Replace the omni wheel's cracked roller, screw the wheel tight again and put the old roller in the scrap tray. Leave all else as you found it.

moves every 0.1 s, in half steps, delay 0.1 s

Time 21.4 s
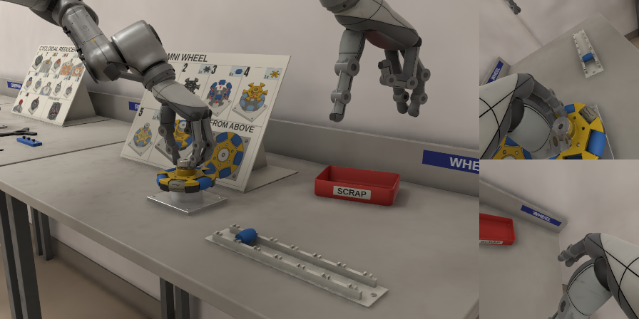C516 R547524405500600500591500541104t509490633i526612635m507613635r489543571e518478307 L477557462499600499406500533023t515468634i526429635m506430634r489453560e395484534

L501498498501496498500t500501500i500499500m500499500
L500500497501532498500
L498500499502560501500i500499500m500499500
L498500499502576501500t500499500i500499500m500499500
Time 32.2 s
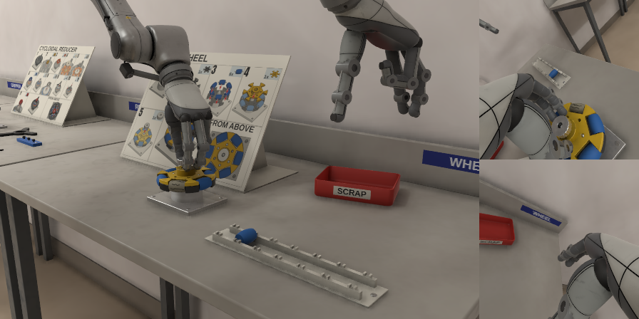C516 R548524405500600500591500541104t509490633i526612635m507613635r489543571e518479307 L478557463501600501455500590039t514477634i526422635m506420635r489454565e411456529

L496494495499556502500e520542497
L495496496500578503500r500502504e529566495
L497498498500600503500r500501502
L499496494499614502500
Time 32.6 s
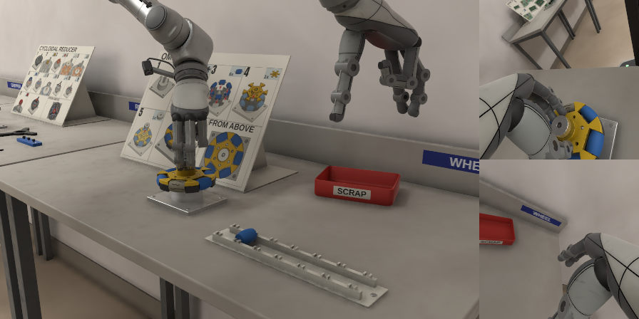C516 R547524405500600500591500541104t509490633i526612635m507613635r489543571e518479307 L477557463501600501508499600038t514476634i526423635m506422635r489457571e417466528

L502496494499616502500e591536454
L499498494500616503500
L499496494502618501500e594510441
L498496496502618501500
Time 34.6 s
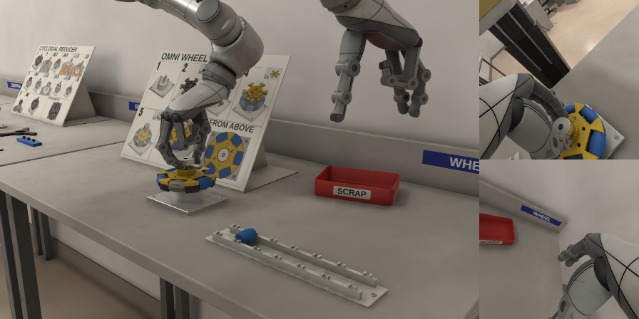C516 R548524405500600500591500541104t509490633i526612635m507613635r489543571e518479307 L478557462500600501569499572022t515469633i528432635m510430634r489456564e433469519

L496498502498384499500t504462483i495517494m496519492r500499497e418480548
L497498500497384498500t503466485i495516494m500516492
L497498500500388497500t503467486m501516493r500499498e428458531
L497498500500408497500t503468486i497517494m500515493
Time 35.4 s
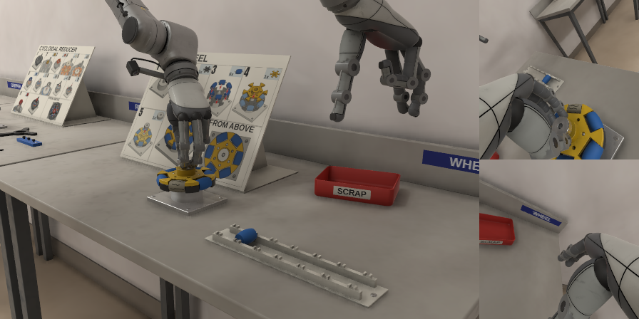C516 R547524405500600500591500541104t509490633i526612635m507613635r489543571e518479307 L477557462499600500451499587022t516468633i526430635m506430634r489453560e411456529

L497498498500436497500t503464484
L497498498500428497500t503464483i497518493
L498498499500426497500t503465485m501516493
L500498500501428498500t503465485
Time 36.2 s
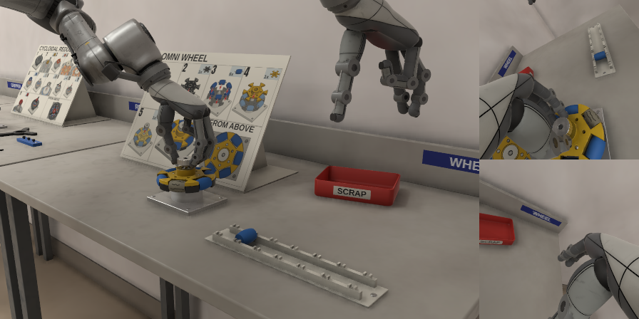C516 R547524405500600500591500541104t509490633i526612635m507613635r489543571e518479307 L477557462500600500405500530025t515470633i527429635m506429635r488453560e395485533

L498500499500560500500t500500499i500499500m499500500
L498498499499576502500t500500501m500499500
Re500504503 L497498498499582502500t500503500i500496500m500496500e568380487
L500496497500576500500t499506501i499494500m501493500r500502504
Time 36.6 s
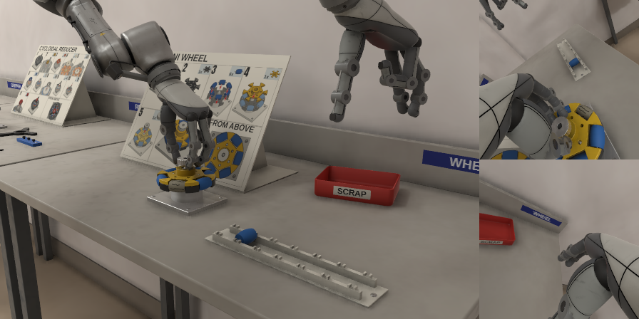C516 R547524405500600500591500541104t509490633i526612635m507613635r489543571e518479307 L477557462499600500431500572029t515472633i527427635m505427635r488453560e401469533

L502494501500562500500t499505500m501493500r500501505e585390465
L502496504500554500500t500502500i499498500m501497500r500501506e562442472
L498496499500552500500t500500501m501501500r501501506e535502487
L496496495500556503500r501501505e518548499
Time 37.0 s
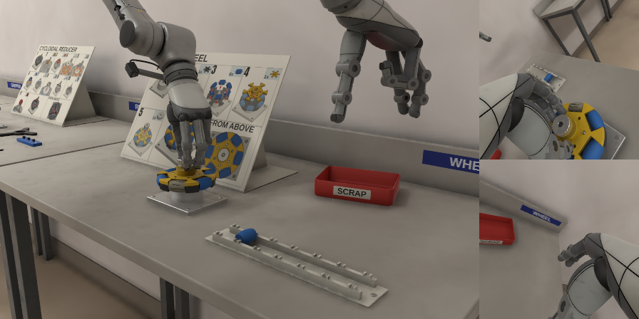C516 R548524405500600500591500541104t509490633i526612635m507613635r489543571e518479307 L478557462501600500465500594038t514476634i526422635m506422635r489455567e412456529

L495498496500578503500r500502504
L497498498500602503500r500501502
L499496494499614502500
L500496493499616502500
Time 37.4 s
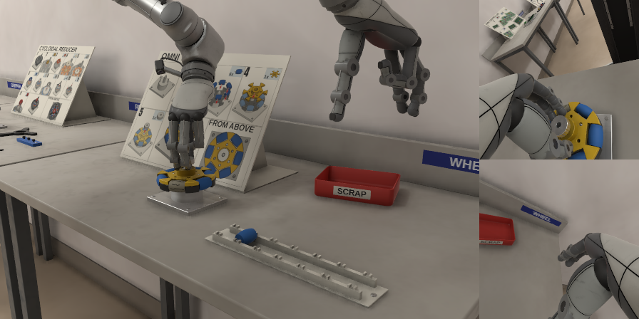C516 R547524405500600500591500541104t509490633i526612635m507613635r489543571e518479307 L478557463501600501530499595037t514476635i526423635m507423635r489457571e421468526

L498496493500616503500e594520446
L498496496500616503500
L498496496502618501500e584504441
L498498496502618501500e578492439
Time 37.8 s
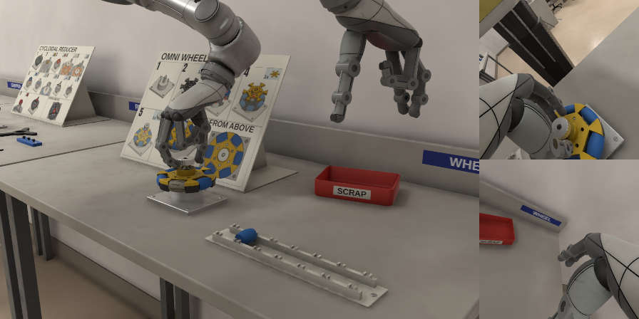C516 R547524405500600500591500541104t509490633i526612635m507613635r489543571e518479307 L478557462501600499591499542037t514476635i526423635m507423635r489457571e438471515

L498498496503616502500e571486441
L497498498503612502500t501497499m500501500
L497498498502598501500t501494499i500504500m500504500
L497498498502578501500t501494500i500508501e525494474
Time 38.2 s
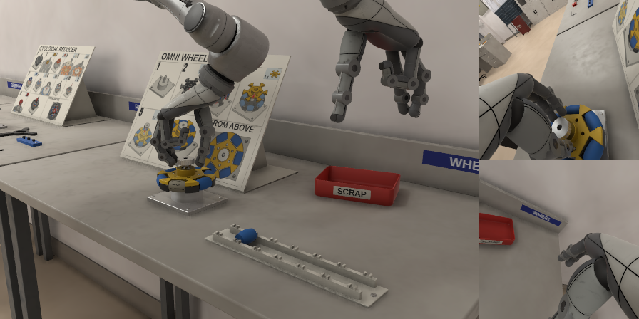C516 R548524405500600500591500541104t509490633i526612635m507613635r489543571e518479307 L478557462500600499594500466033t515473634i526423635m507425635r489457571e447469506

L496498499502548501500i500509500m500504500
L496498499500522500500t500502500i500504500m500504500
Lm500504501
Lt500498499i499502499m500499500
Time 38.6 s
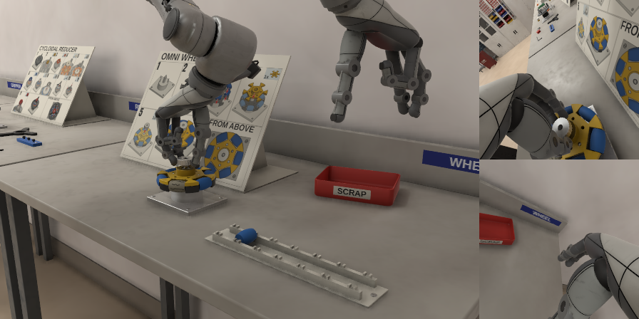C516 R547524405500600500591500541104t509490633i526612635m507613635r489543571e518479307 L478556462500600499584500446028t515473634i526429636m507429636r489457571e449468505

Lt502477494i498512497m500508496r500500499
Lt504462486i497519494m499516492r500500497
Lt504466488i497518494m499515494
Lt504463484i497520492m499517493r500500497
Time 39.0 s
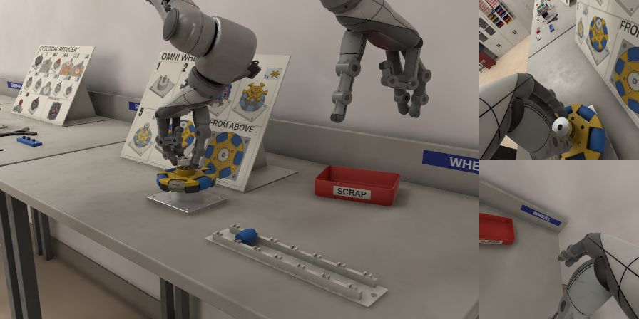C516 R548524405500600500591500541104t509490633i526612635m507613635r489543571e518479307 L478557462500600500584500446023t515469634i526431636m506430634r489457568e449468504

L494498501t504463484i497521492r500500497
L494496501t504464484i497520492m500516493r500500497
L494496501t504463484r500500497
Lt504462483r500499497
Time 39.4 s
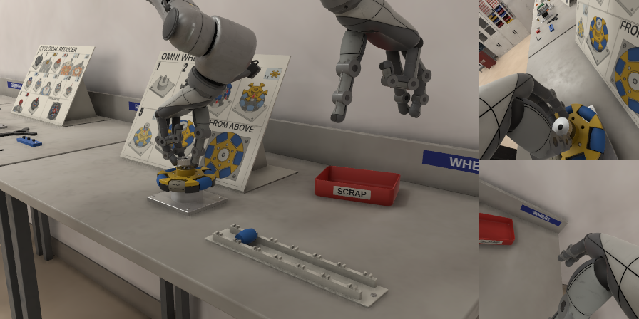C516 R548524405500600500591500541104t509490633i526612635m507613635r489543571e518479307 L478556462500600499584500446022t515469634i527431635m506431634r489456565e449468505

Lt504463483r500499497
Lt503465485i496518493m500514494r500499497
L494496501502486501500t502469488i496517494m500512495r500499498
L494496501502458501500t502470489i496516495m500511496
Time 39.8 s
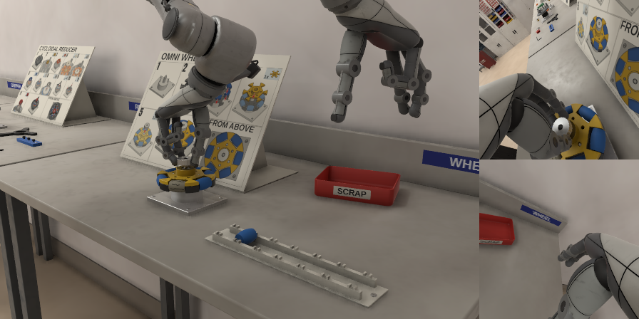C516 R548524405500600500591500541104t509490633i526612635m507613635r489543571e518479307 L478556462500600500586500449022t515470634i527432635m506431634r489455561e449468505

L494498501500428500500t502470489r500498499
L494498501500404500500t502471490i497515495m500510496e475508526
L494496501500390500500t502473490
L494498501498384499500t501473491i498514495m500509496e450502545
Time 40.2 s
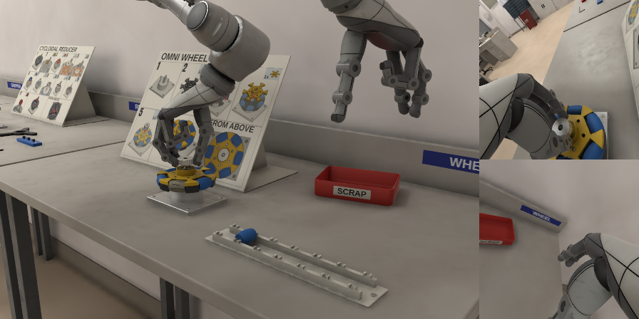C516 R548524405500600500591500541104t509490633i526612635m507613635r489543571e518479307 L478556462500600501600500509023t515470634i526431636m506431635r489453560e444469510

L494498501498384499500t501474491
L496496502498384499500t501472490i497514495e431496553
L496496502497384500500t502470489i497515495m500510496
L496498502497384500500t502468488i497516494m500511496e417484549
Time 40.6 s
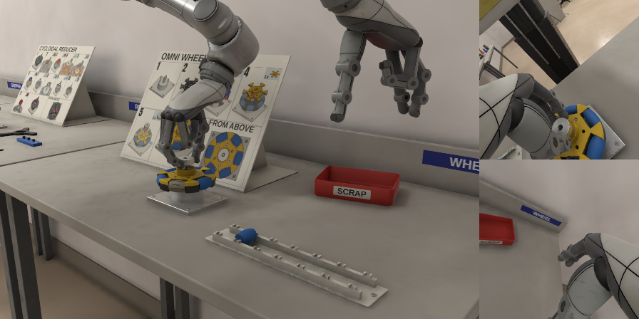C516 R547524405500600500591500541104t509490633i526612635m507613635r489543571e518479307 L477556462500600501560499580023t515470634i526431635m506430634r489453560e430468521

Re502500501 L496498502498382499500t502465486i497518493m500513495
L496498502500382497500t502465486i496519493
L496498502498398499500t502466486
L496498502497422498500t502467487
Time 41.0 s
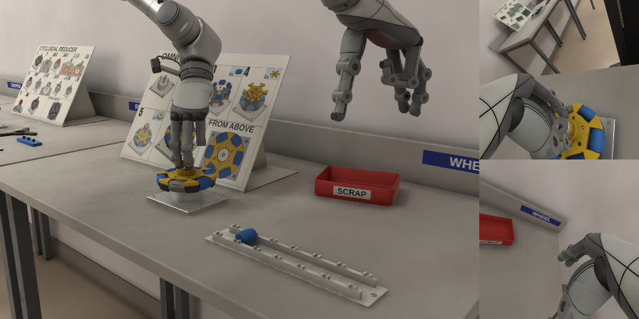C516 R547524405500600500591500541104t509490633i526612635m507613635r489543571e518478307 L477556462499600501484499599022t515469634i526431635m506430635r489453560e415460528

L499498502500440497500t502468487i496519493e484458501
L497498500500448497500t501469488e482476504
L496498499498448499500t501470488i497519493m500513495e458532518
L496498499498440499500t501470488
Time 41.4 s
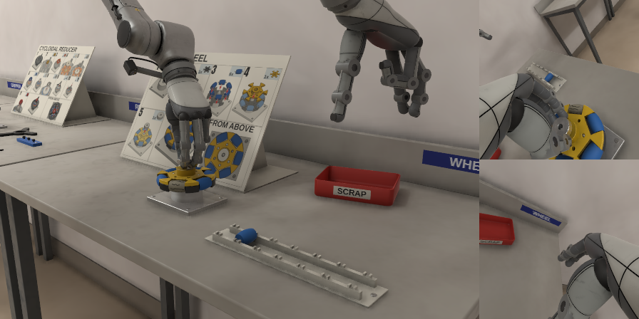C516 R548524405500600500591500541104t509490633i526612635m507613635r489543571e518478307 L477556462499600501447499585022t515469634i526430635m506430635r489453560e409457530

L496498499500430497500t501470488m500512495
L496498499500426497500t501470489i496517494
L497498500500426497500t501471489
L497498500500430497500t500477492i497515495m500510496
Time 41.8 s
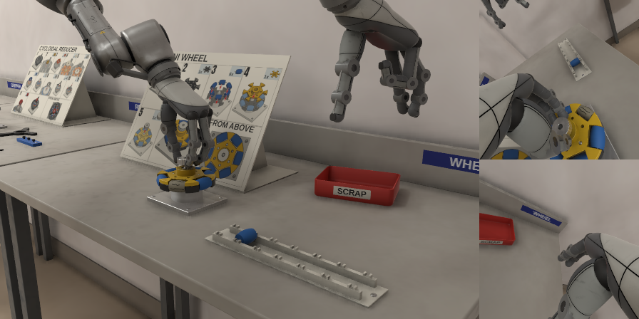C516 R547524405500600500591500541104t509490633i526612635m507613635r489543571e518478307 L477556462499600500412499548022t515468634i526430636m507429635r489453560e396478534

L497496500500452497500t500491498i500506499m500504499
Lt500501500i501500500m500500501
L497498500501518498500m500499500
L497498500502550501500i500500499
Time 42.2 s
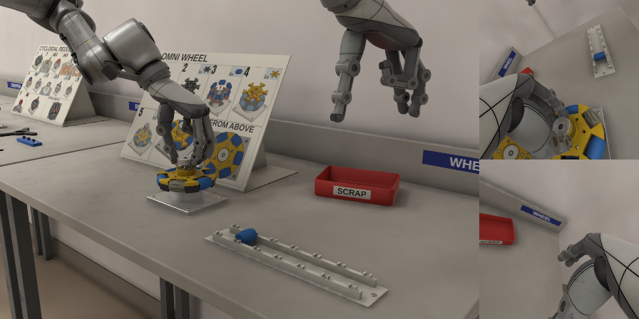C516 R547524405500600500591500541104t509490633i526612635m507613635r489543571e518478307 L477556462500600500406500534026t515470634i528429636m507428636r489453560e394484534

L497500500502570501500t500500499i499500499m500499499
Re500504503 L497500498500580500500t500502500i499499500m500498500e555392492
L497498498497580500500t499507500i499495500m500494500r500501503
L502494501499568502500i499494500m500494500r500501505e590376466
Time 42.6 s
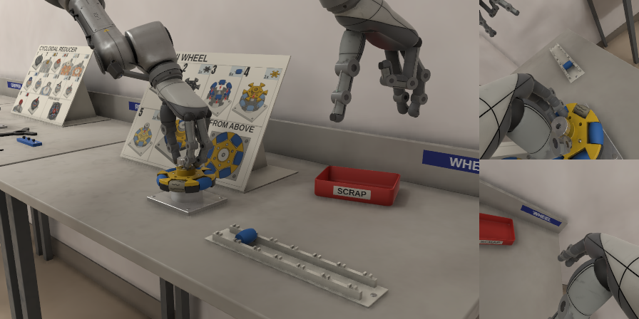C516 R547524405500600500591500541104t509490633i526612635m507613635r489543571e518478307 L477557462500600500437500578031t515473634i527426636m507424635r489453561e404464532

L503494502500556500500t499504501i499496500m500496500r500501506e573422468
L500494500500550500500i499499500m500501500r500501506e545484481
L498494496500552500500t500499500i500501500r500501505e520532497
L495498496502568501500i500501500r500502504e520568500
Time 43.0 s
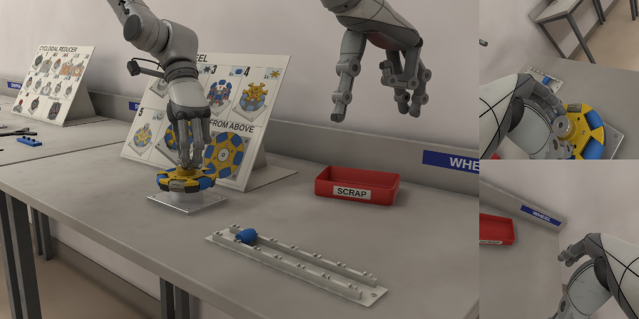C516 R547524405500600500591500541104t509490633i526612635m507613635r489543571e518478307 L477556462501600500471500596038t514477634i526422636m507422635r489455569e412457529

L497498498500594503500
L500498497500610503500
L502496494499616502500r500500501e593538458
L499496494500616503500
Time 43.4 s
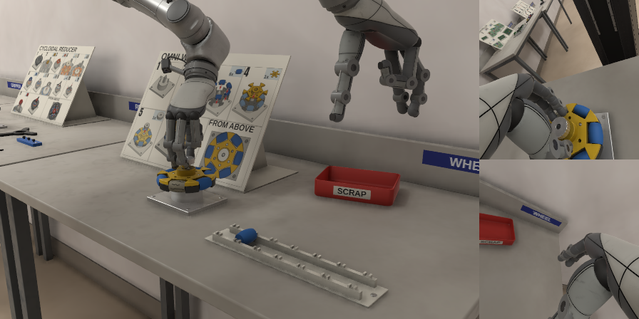C516 R547524405500600500591500541104t509490633i526612635m507613635r489543571e518478307 L477556462501600500542500591037t514476634i526423636m507422635r489457571e424468524

L498496496500616503500e594516441
L498496496502616501500
L500498497502618501500e582496440
L498500499502618501500e572488439
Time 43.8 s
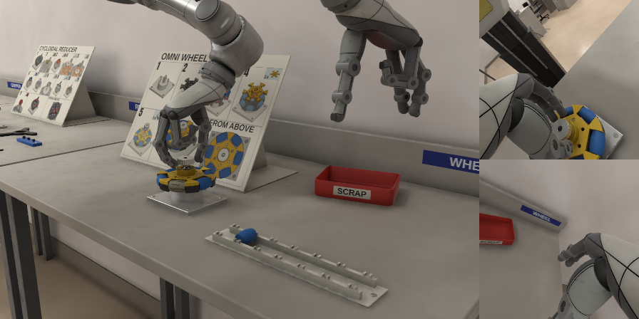C516 R547524405500600500591500541104t509490633i526612635m507613635r489543571e518478307 L477556462501600499595500530037t514476634i526423636m507422635r489456571e440470514

L498498499504616501500t500501500i500501500
L498496499503604500500t500497500i500504500m500504500e541490461
L497496498503586500500t501494500i500506500m500505500
L498498499503560500500t501491500i500506500m500505500
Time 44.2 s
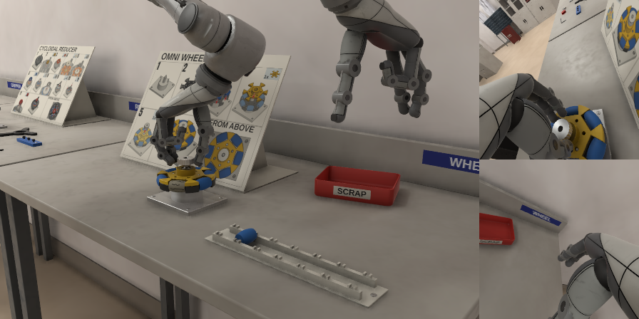C516 R548524405500600500591500541104t509490633i526612635m507613635r489543571e518478307 L477556462500600499591500458031t515473634i526426636m507426635r489456571e448467506

L497500500503530500500t500501500i500506500m500505500
L497500500500494500500m500505500
L496498499500458500500t501487497i499506498m500505498r500500499
L497498500500426500500t504466488i497515494m500513493r500500497
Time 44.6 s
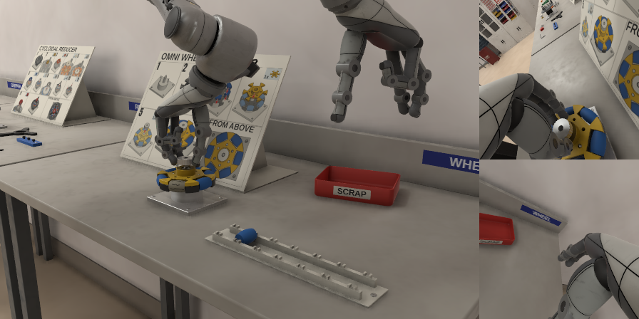C516 R547524405500600500591500541104t509490633i526612635m507613635r489543571e518478307 L477556462500600500591500459026t515473634i526432636m507431635r489456571e448468506

L497498500500402500500t507450476i496523490m499521489e475508526
L497498500500390500500t507449473i496526489m499522489r500500497
L496498502500384500500t507449473i496527489m499523489r500500497e450504545
L496498502498384499500t507451474i496526489r500500497e441500550
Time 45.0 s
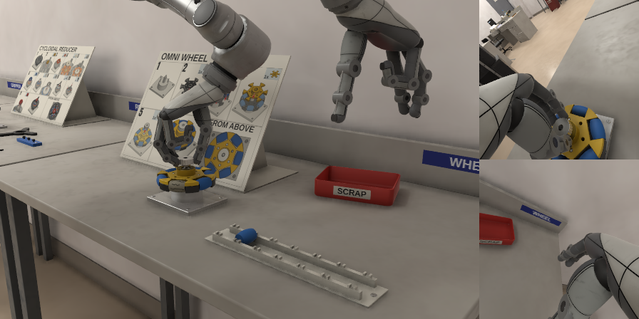C516 R548524405500600500591500541104t509490633i526612635m507613635r489543571e518478307 L477556462500600501595500532022t515470634i527432635m509431634r489456567e441469513

L496498502498384499500t506455478i495523491m497520491r500500497
Re501504506 L495498504498384499500t504461483i494518493m495517492r500499497e420492555
L494498505498384499500t503468488i493513495m496513494r500499497
L495498504498386499500t502477493i497510497m499509497r500499497e416472544
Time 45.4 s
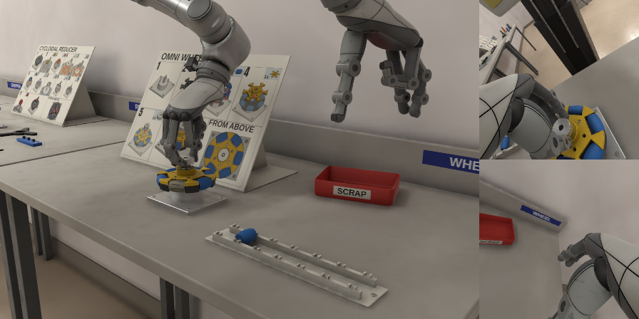C516 R547524405500600500591500541104t509490633i526612635m507613635r489543571e518478307 L477556462500600501540499592022t515470634i527432635m506431634r489456563e425466524

L496500505498384499500t502484495i498508497m500506498r500499497
L496500502498400499500t501486496i498508497m500505498e439460524
L496498502498426496500t501483495i497512496m500509496r500499499e464458510
L496500502500444497500t503473490i497517494m500514494e488452499
